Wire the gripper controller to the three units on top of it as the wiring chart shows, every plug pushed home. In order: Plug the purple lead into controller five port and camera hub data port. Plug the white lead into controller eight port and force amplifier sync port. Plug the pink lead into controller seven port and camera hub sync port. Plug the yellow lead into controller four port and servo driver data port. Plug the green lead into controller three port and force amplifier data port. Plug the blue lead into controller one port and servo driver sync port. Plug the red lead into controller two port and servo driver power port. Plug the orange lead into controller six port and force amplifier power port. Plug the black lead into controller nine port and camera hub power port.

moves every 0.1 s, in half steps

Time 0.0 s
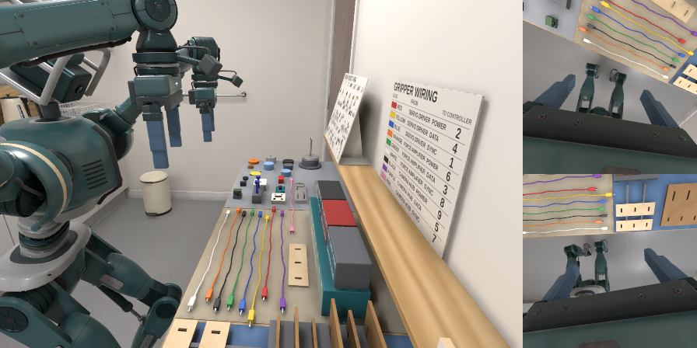C521 R459538372500600501508501400110e397503334 L462550454499600500508500400110e422507516

hold
B505500497
B516499489
B531497479
B545496471
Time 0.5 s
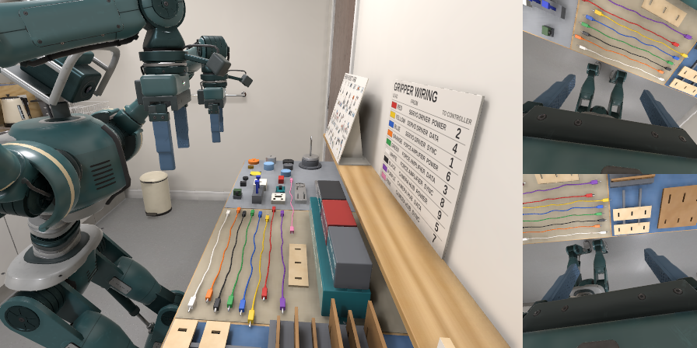C521 R465538368500600500503500400110e400503333 L472549449500600500504500400110e432507514

B553495466
B554495465
B550495467
B541496473
B529498481
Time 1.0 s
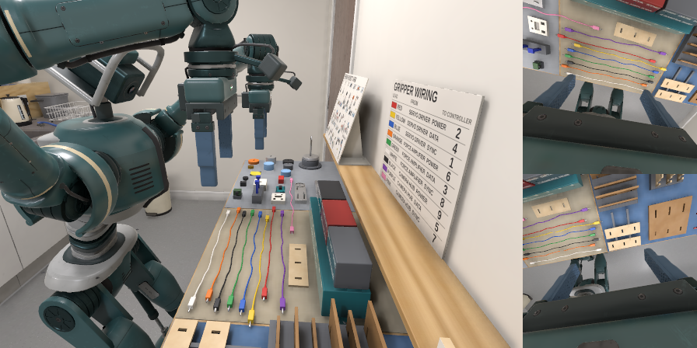C521 R483539354500600501491501400110e414503327 L500550434499600500492500400110e468507503

B513499491
hold
hold
hold
hold
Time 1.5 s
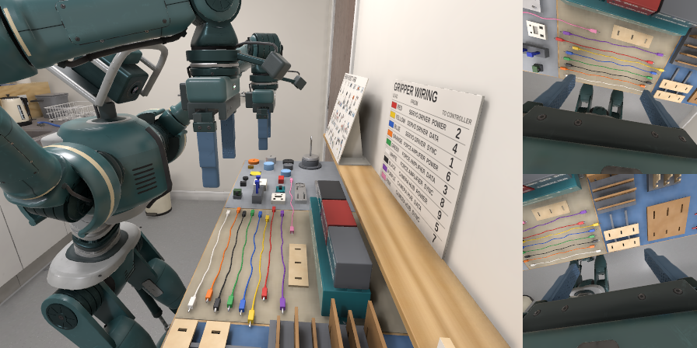C521 R483538353500600501491501400110e416503326 L501550433499600500491500400110e472507501

hold
hold
hold
L502500499
L507502497499502496500
L513506495497504493500
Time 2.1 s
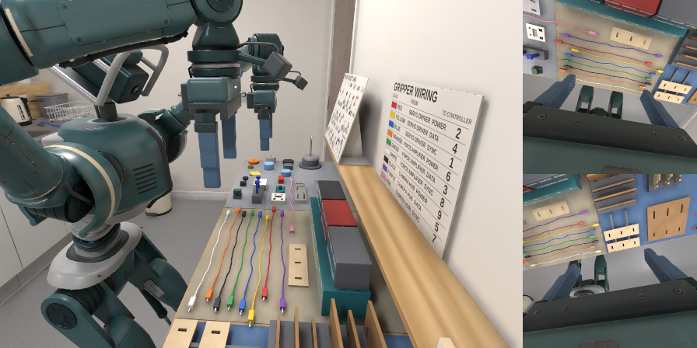C521 R483538353500600501491501400110e416503326 L502550433501600500491500400110e472507501

L521508494495504487500
L531508490493506483500
L539510485494510479500
L547510482492514473500
L551508478490516468500
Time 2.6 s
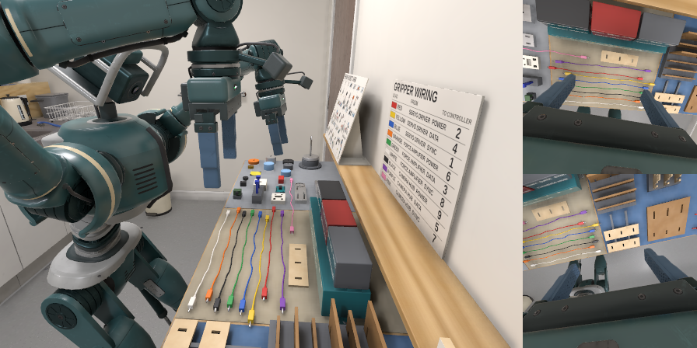C521 R483538353500600501490501400110e416503326 L512553429521597492481496402110e473508502

L557502476490520463500e499502509
L560498472491526461500e499502509
L560492466490530457500e502504512
L558486460490534452500e503508514
L551480454490540448500e503508514
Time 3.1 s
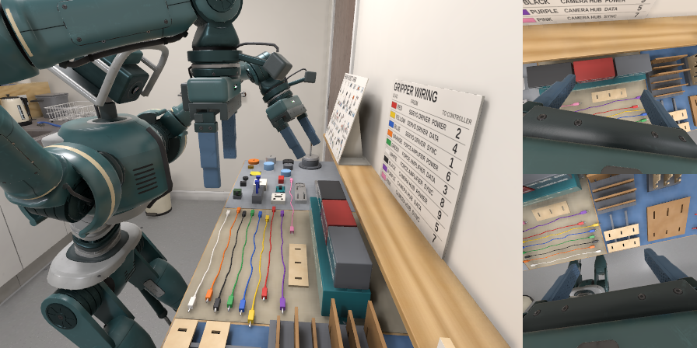C521 R483538353500600501490501400110e416503326 L528551419553580473453501412110e474510505

L540472448493546445500e504508516
L527464442495552442500e504508516
L513460439496556439500e505510518
L498450439500560434500e503510518
L486434443502562428500e500508522
